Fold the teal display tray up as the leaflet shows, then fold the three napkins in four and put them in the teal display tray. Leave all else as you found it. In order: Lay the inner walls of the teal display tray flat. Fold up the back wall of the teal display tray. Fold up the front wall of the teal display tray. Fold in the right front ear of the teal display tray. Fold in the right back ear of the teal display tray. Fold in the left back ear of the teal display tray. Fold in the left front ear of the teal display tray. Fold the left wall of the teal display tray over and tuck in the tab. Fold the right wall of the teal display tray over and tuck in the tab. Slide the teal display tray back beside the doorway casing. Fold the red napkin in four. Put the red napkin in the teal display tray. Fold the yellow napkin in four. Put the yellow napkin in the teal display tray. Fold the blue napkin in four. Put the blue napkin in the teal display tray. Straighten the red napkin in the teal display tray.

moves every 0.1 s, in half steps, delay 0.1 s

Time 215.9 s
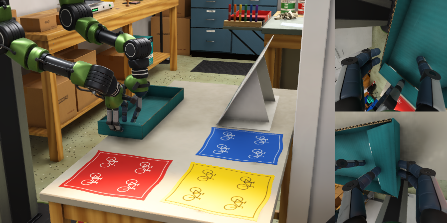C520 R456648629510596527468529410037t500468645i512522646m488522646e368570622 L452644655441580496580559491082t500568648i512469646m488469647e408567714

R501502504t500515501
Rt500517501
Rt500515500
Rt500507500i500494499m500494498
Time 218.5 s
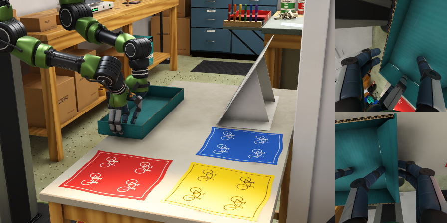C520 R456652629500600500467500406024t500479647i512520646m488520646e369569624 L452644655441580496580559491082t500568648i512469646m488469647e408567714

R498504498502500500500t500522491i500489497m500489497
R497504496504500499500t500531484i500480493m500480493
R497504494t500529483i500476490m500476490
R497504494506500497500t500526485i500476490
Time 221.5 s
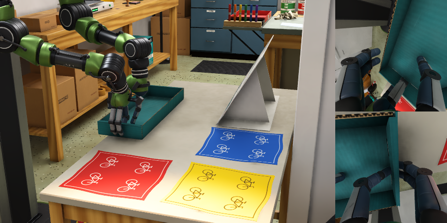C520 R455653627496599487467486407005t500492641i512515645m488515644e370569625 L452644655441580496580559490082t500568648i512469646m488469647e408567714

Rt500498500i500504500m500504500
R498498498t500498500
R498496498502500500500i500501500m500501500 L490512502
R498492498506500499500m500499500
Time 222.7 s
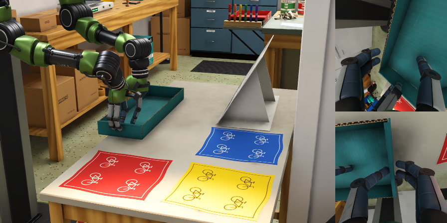C520 R455648627500600499467499406012t500489641i512518645m488517644e367570624 L452644655441580496580559490082t500568648i512469646m488469647e408567714

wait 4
R498500498t500502499
R498502498
hold
hold
hold
R498492498
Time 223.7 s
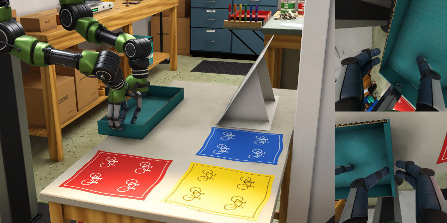C520 R455648627500600500467500406012t500489640i512518645m488517644e367570624 L452644655441580496580559490082t500568648i512469646m488469647e408567714

R498484500t500502500
R498470500
R500460502
R500460502
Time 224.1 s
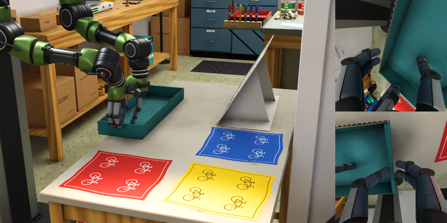C520 R455644627500600500467499406011t500490641i512518645m488517644e366570625 L452644655441580496580559490082t500568648i512469646m488469647e408567714

R502470502t500495502i500501501m500501501
R500482502t500490503i500503501m500503501
Rt500489504i500504501m500504502
Rt500491503i500503501m500504502
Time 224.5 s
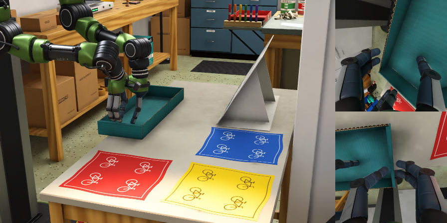C520 R455639627500600500467500406021t500482643i512520646m488519645e366570625 L452644655441580496580559490082t500568648i512469646m488469647e408567714

Ri500502501
Rt500497501
Rt500503500i500497500m500496500
R501502504t500504500i500495500m500495500
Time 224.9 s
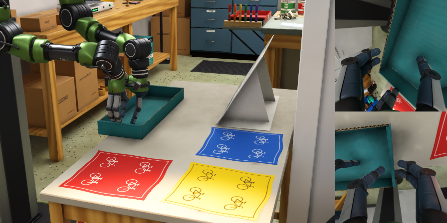C520 R455639627500600500467500406028t500477645i512522646m488522647e366570625 L452644655441580496580559490082t500568648i512469646m488469647e408567714

R501502506t500504500m500495500
R501502508t500504500i500496500m500495500
R501502508t500504500i500495500m500495500
R501504506t500504500m500495500
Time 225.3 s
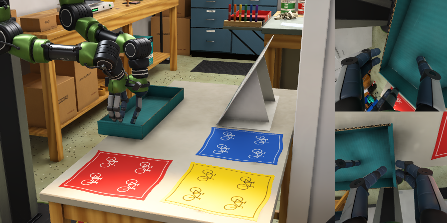C520 R455640628500600500467500406017t500482645i512517646m488516647e366570625 L452644655441580496580559490082t500568648i512469646m488469647e408567714

R501506504t500504500i500495500m500495500
R500508502t500504500i500495500m500495500
R500510500t500504500i500495500m500495500
R498512500t500504500i500495500m500495500
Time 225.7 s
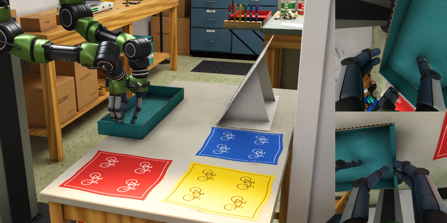C520 R456641629500600500467500406007t500487645i512512646m488510647e366570625 L452644655441580496580559490082t500568648i512469646m488469647e408567714

R498512498t500504500i500495500m500495500
R498512500t500504500i500495500m500496500
R498516500t500504500i500496500
R498520502t500502499i500498499m500498499
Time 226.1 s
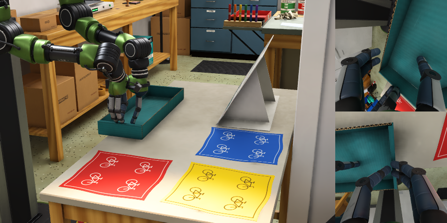C520 R456642628500600499467499406000t500492645i512507647m488506646e367570625 L452644655441580496580559490083t500569648i512469646m488469647e408567714

R498524502t500511495i500490496m500490496
R498526502t500520488i500483492m500483492
R498528500t500526483i500478489m500478489
R495524497m500482490
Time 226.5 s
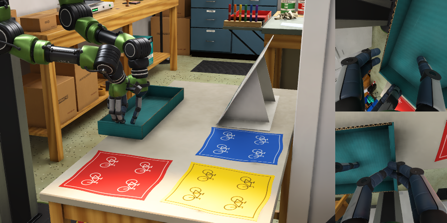C520 R456644629500600500467500406000t500496643i512499643m488499643e367570625 L452644655441580496580559490082t500568648i512469646m488469647e408567714

R495522493i500484491
Rt500520487i500488493m500487492
R493518493t500516490i500491495m500491495
Rt500513493i500494498m500494497
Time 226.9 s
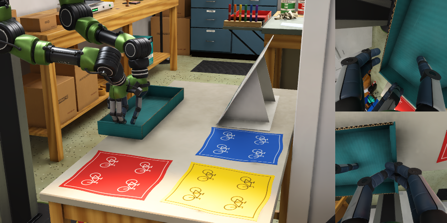C520 R456645628500600500467500406000t500499641i512496641m488495642e367570625 L452644655441580496580559490083t500568648i512469646m488469647e408567714

Rt500509495i500497499m500497499
Rt500506498i500500501m500500501
Rt500503499i500503502m500503502
Rt500500501i500506503m500506503
Rm500505503 Lt500502497i500498500m500498500
Rt500502500i500505503 L490508500t500494497
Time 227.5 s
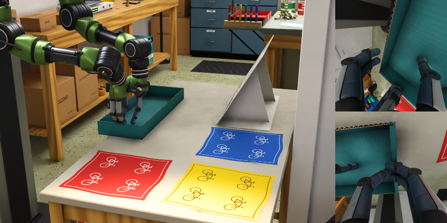C520 R456645628500600500467500406000t500496643i512496642m488495642e367570625 L452644655441580496580559490083t500568648i512469646m488468647e408567714

R493516493t500503499i500504502m500504502 L488500500t500493498
R493508493t500504498m500503502 L487488505501500506500t500490499
R493494495500500500500t500505498i500503502m500502501 L491478508500502500500t500488500
R493470497t500506498i500502501m500501501 L493478516500504490500t500488500
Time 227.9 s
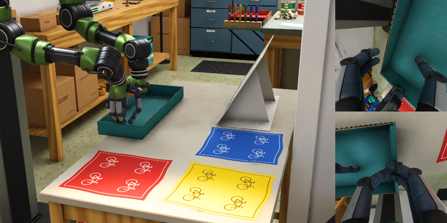C520 R456645628500600500467500406000t500497643i512497642m488496643e367570625 L450643655439579496579561490076t500560646i512467646m488467646e407568715

R494446499500498500500i500499500m500499500 L492486522503508481500t500488500
R495436493497490496500t500506497m500497499 L489494528502510477500t500488500
R491446485495480493500t500507497i500496499m500496498 L490500532502512475500t500488500
R489464476490470490500t500507496i500496498m500495498 L492502532502512475500t500488500
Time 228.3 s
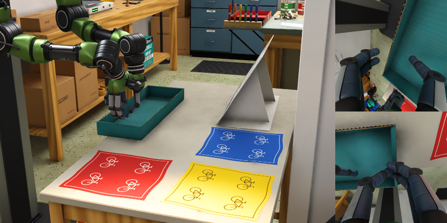C520 R455638627500600499468500405000t500499643i512499644m488499644e365570625 L450641658446584499583554487063t500547646i512467646m488467646e402569719

R490478469488464488500t500508496i500495498 L494502532504512475500t500498500i500503500m500503500
R492486467486460488500 L495502529504512475500t500489498i500510498m500511498
R492486467488460488500i500495498 L493502530504512475500t500498500i500501500m500501500
R490486467488460488500t500508496 L493504530501512473500t500487498i500506499m500506499
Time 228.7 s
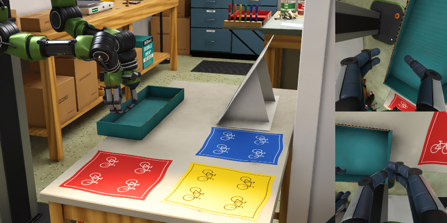C520 R454633622508599494487495401000t500499643i512499644m488498644e363570625 L449641664459591504589541482050t500537645i512470646m488470646e395571725

R490484467488460488500t500509495m500495497 L496506531499510474500t500501501i500494501m500494501
R488486468486460488500i500494497 L497512527497510474500
R488486468485460486500m500494497 L498516523495508474500
R488486466485460486500t500511494i500493497m500493497 L500520520493508475500t500502500
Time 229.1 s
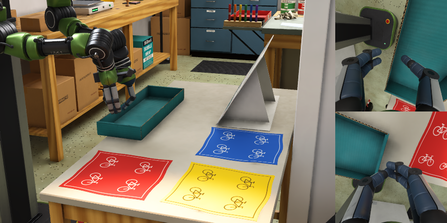C520 R453630616519598489514486402000t500499643i512498644m488498644e360571625 L449643669476597506594525475047t500533646i512468646m488469646e387571733

R490486465488460488500t500512493i500492496m500492496 L499522518491508475500
R492484465488460488500 L499524516491510473500
R492486467488462488500m500493496 L499524514491508475500
R493488473488468490500m500492496 L498520513494506479500
